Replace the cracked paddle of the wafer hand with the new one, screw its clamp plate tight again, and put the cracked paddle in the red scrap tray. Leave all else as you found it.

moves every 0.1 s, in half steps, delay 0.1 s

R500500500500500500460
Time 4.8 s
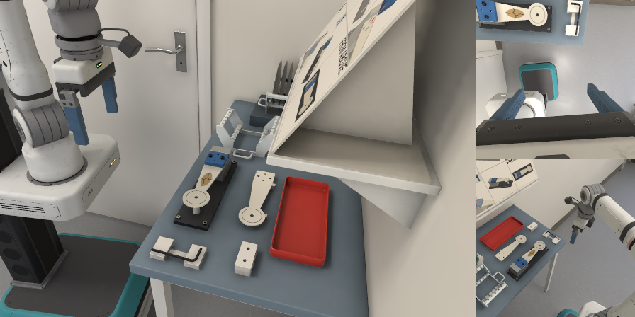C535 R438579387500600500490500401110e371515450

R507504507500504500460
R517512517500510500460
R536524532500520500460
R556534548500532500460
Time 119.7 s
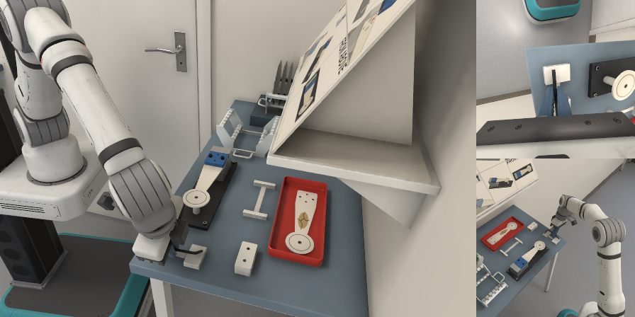C535 R472633362506595530521470593005e412538404

R498512493475500506500
R498512493473500508500
R500512494473500505500
R498510496475500503510
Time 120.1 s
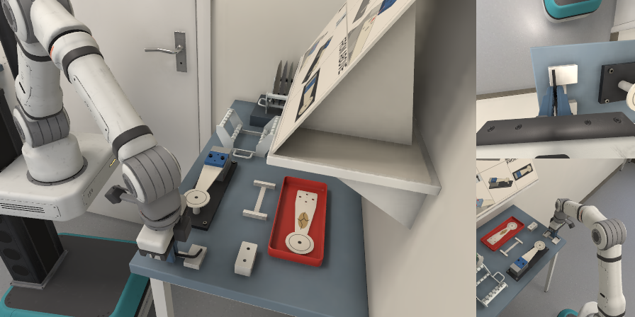C535 R472635360502599512522488597005e412535409

R499506499483500503507
R500504500
hold
hold
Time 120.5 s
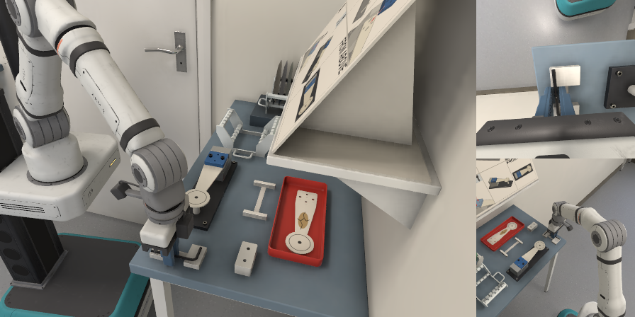C535 R472637360501600502522497598012e412534412

hold
R499488499
R499474499500500500540
R494456503500500500540
R489444509500500500540
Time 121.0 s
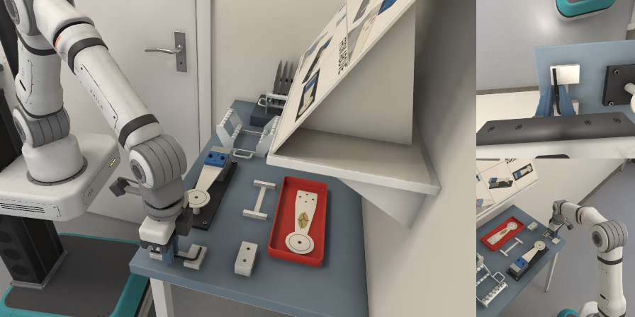C535 R472635360501600503522497598012e411533413

R475432520499500501540
R463428533497500500537
R457430539497500500500
R460438536
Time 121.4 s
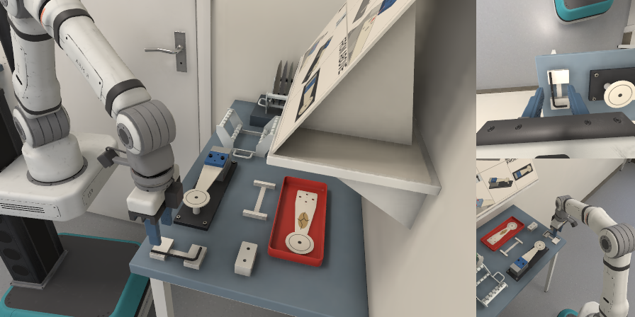C535 R468622363501600501522498598041e404527419

R471456525499500501500
R481470517
R490486510
R497494503
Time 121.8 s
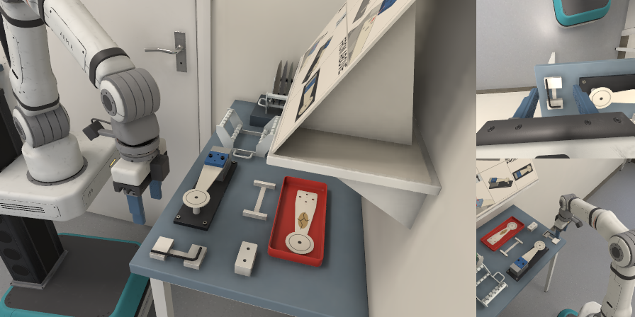C535 R461612369501600500522500598060e397522427

hold
hold
hold
hold
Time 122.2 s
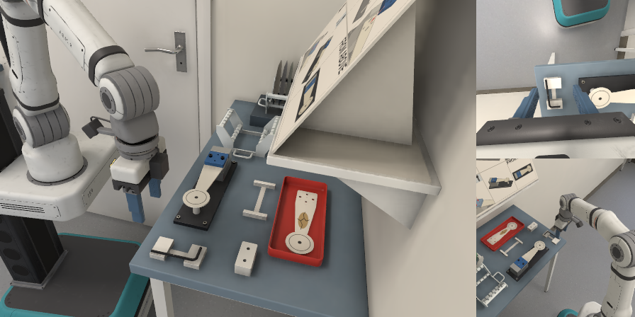C535 R461612369500600500522500598060e396522427

hold
hold
hold
hold
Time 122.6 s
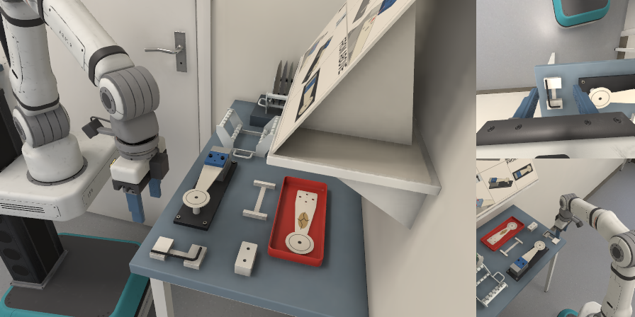C535 R461612369500600500522500598060e396522427

hold
hold
hold
hold
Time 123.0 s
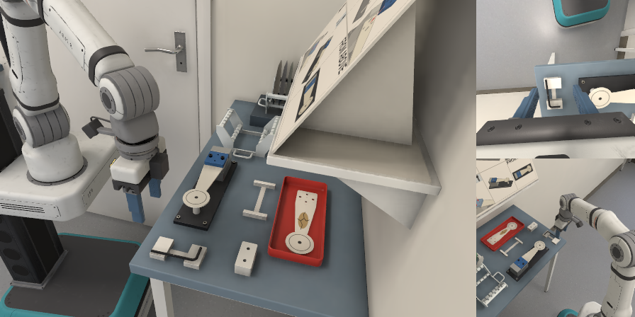C535 R461612369500600500522500598060e396522427

done
